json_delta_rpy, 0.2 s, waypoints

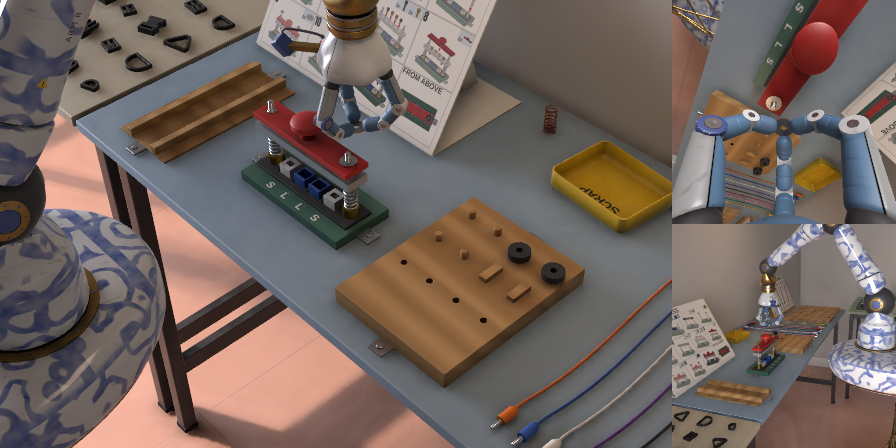R 517 -50 157, 1 0 -100, 100 6 1, 16, tips 0 -17 132, 14 8 132, -13 8 133. Base. Camera -204 -871 988, 47 57 -67, 74 -67 -5

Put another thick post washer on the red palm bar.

{"arm": {"position": {"x": -5.0, "y": 56.9, "z": 4.7}, "rotation": {"roll": -0.1, "pitch": 0.0, "yaw": -1.5}, "grip": 0.01, "thumb": {"thumb_x": 0.0, "thumb_y": 5.0, "thumb_z": -3.0}, "index": {"index_x": -6.0, "index_y": -4.0, "index_z": -4.0}, "middle": {"middle_x": 6.0, "middle_y": -4.0, "middle_z": -4.0}}, "base": {"forward": 0.1, "left": 0.1, "turn_left": 0.0}}
